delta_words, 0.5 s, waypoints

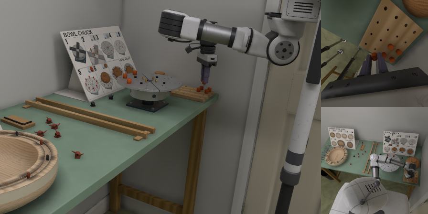R 228 379 1541, 2 100 0, -31 0 95, 18. Base. Camera 468, 3 32 95, 100 -8 0

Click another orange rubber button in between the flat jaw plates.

R left 64 up 71 near 63 tipaway 0 close 18
